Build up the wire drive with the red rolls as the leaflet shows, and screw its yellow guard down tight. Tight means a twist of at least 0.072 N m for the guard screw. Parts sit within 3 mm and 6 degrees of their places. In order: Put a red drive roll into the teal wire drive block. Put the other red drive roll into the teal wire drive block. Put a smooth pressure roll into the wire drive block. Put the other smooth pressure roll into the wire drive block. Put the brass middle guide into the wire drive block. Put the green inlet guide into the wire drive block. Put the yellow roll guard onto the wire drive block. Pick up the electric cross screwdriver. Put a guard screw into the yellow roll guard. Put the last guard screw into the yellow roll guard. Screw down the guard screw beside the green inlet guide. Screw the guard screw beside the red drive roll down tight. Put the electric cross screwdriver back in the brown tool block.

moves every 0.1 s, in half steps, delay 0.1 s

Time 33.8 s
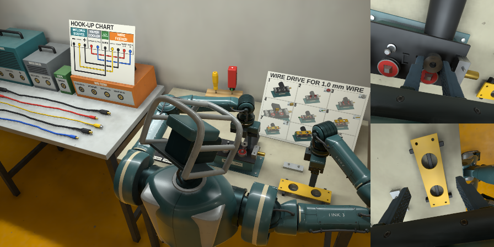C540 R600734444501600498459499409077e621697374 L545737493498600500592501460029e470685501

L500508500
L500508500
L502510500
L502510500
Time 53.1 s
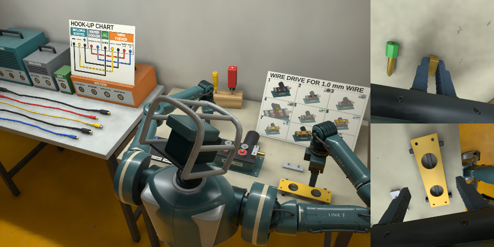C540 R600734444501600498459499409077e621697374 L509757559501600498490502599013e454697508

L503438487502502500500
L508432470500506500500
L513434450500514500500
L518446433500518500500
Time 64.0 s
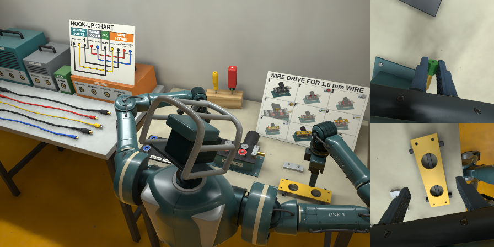C540 R600734444501600498459499409077e621697374 L500744522500600499529500596016e426685506

L485480442498524500500
L503488456498516500500
L521494473500508500500
L525500484
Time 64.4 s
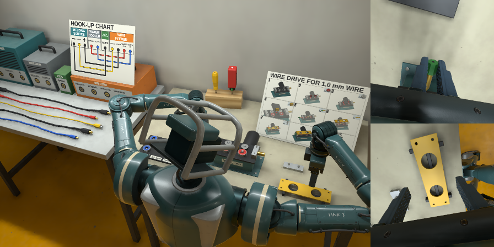C540 R600734444501600498459499409077e621697374 L500741512500600499540501592016e424684505

L520502489
L511500495
L504500499
hold
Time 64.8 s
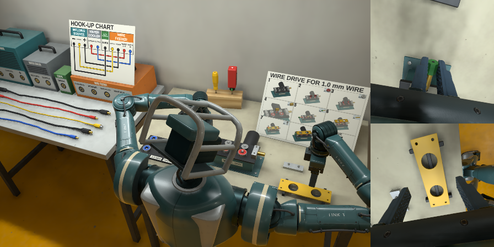C540 R600734444501600498459499409077e621697374 L502741511500600499541501591016e427684506

L500500500
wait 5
L502500498498500500500
hold
L503498497
L507498496
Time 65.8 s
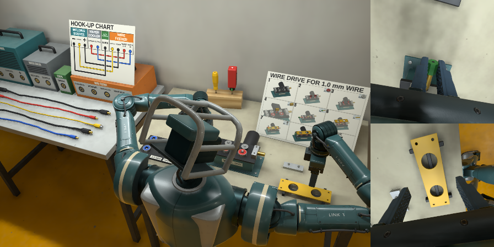C540 R600734444501600498459499409077e621697374 L503741510500600498540502591016e427684506

L509500494
L511502493e512494499
L513500493e514492499
L513498493
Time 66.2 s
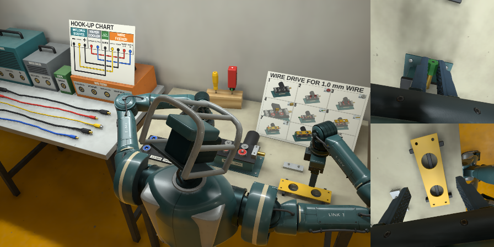C540 R600734444501600498459499409077e621697374 L505741509500600498541502591016e430683506

L513498493
L513500493
hold
hold
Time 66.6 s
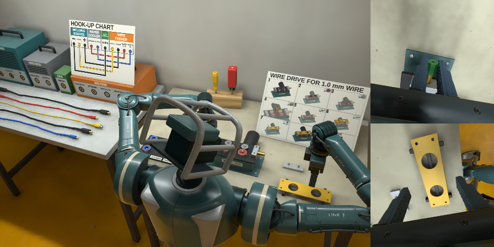C540 R600734444501600498459499409077e621697374 L507741508500600498540502592016e432683506

hold
L505500497
L511498493
L515500493
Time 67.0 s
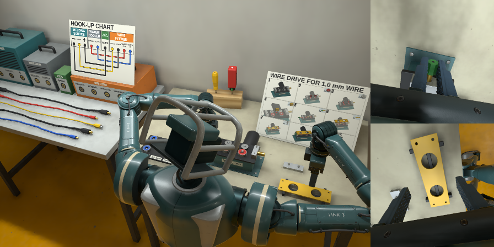C540 R600734444501600498459499409077e621697374 L508741508500600498540502592016e433683506

L515500493
L513500493
L511498493
L509498494
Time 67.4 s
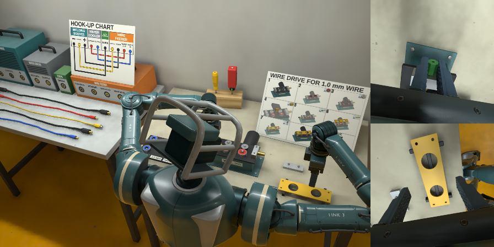C540 R600734444501600498459499409077e621697374 L511741506500600498540502592016e436682506

L507498496
L507498496
hold
hold
L507500496
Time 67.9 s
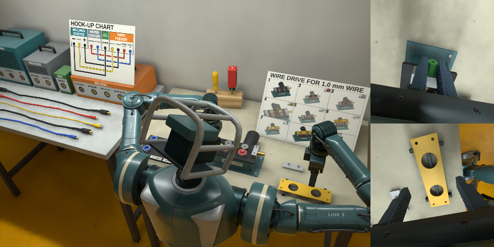C540 R600734445501600498459499409077e621697374 L511741506499600498540502592016e437682506

L509500496
L511500495
L513500495
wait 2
L509500496
L505500497
L502500500
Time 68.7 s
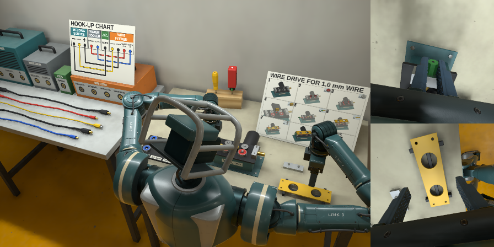C540 R600734444501600498459499409077e621697374 L511741506499600498540502591016e437682506

L498500500
hold
L498500500
hold
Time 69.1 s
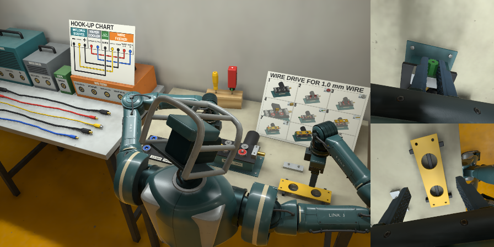C540 R600734444501600498459499409077e621697374 L511741506500600498540502591016e436683506

hold
hold
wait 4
L504500499
L507500496
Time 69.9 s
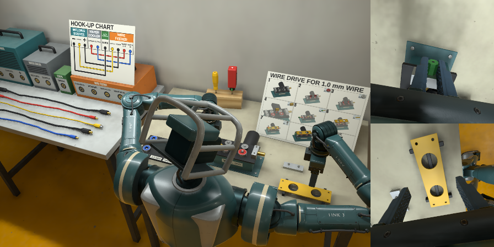C540 R600734444501600498459499409077e621697374 L511741506500600498540502591016e436683506

L509500496
L513498495
L519498492
L522498489500500498500
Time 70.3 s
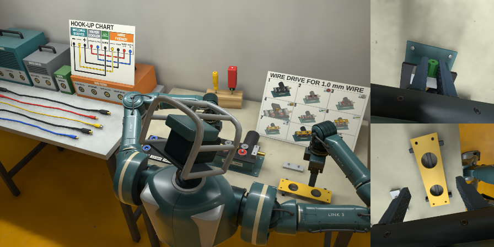C540 R600734445501600498459499409077e621697374 L511741506498600498540502592016e437682506

hold
hold
hold
L517498492
L509498494
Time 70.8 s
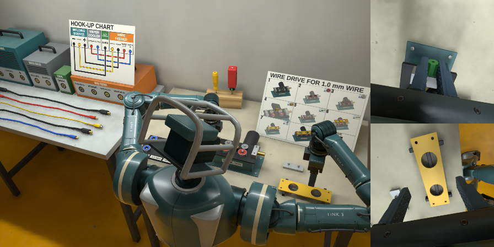C540 R600734445501600498459499409077e621697374 L511741506497600499540502592016e438682506

L503500497
L500500500
hold
L500498500
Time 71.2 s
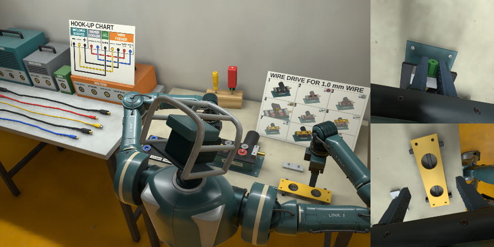C540 R600734444501600498459499409077e621697374 L511741506500600498540502591016e436683507

hold
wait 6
L502500500
L504498499500500500514
L504498499500500500512
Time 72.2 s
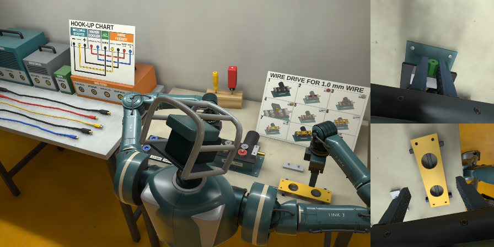C540 R600734444501600498459499409077e621697374 L511741506499600498540502591017e436683507

hold
hold
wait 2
R500504500 L481498506
R502508500 L464494512500502500500
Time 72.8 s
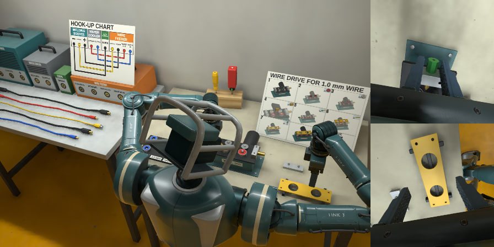C540 R600734444501600498459499409077e621697374 L512741506500600498540502591028e435683506

R502512500 L460490515500510500500
R502516500500500500497 L468488511500522500500
R502520500 L479488505500530500500e476494495
R502520500 L486490501500534500500
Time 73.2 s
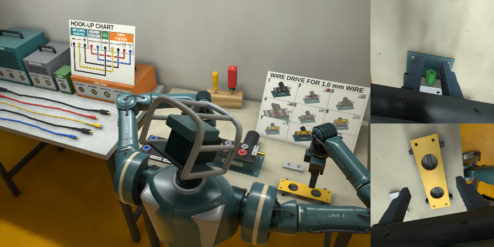C540 R600737444501600498459499409074e621698373 L504739509500600498550502587028e428682506

R504518499 L490490500500534500500
R504518499 L490490500500534500500
R502518500 L489490498500534500500
R500518500 L489490498500534500500
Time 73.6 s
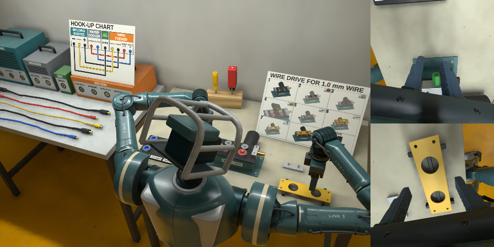C540 R601741444501600498459499409074e621699373 L502736509500600499570501571028e426683505

R502520500 L489492498498534500500
R502520498 L490492500498534500500
R502518498 L490490500500536500500
R502518500500500500497 L490488500500536500500
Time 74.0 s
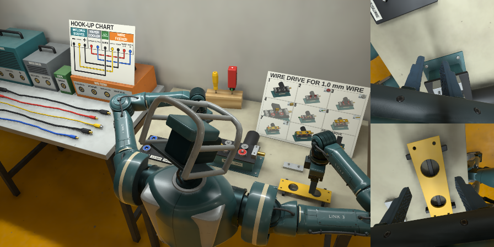C540 R601746444501600498459499409074e621700372 L500734508499600498586502552028e424683505

R502518500500500500497 L490490500500534500500
R502518500 L492490500500534500500
R500518500 L490490500500534500500
R500518500 L489490498500534500500e491494496
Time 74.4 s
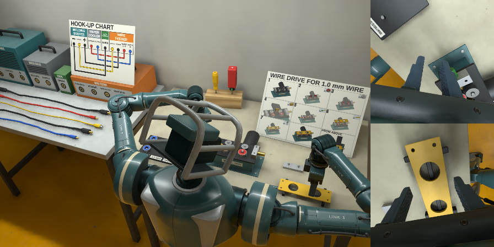C540 R602749444501600498459499409071e621701371 L498732508499600499596501528028e422684505

R500518500 L489492498500534500500
R500518500 L490490500500534500500
R500520500 L488490501500534500500
R500518502 L490490500500534500500
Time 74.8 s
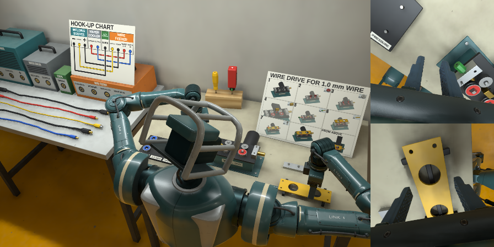C540 R602753444501600498459499409071e621702371 L495730508499600499600501503028e420684504

R500516502 L492492500500530500500
R500512500 L494494499500522500500
R500508498 L494496501500516500500
R500506498 L496496501500510500500
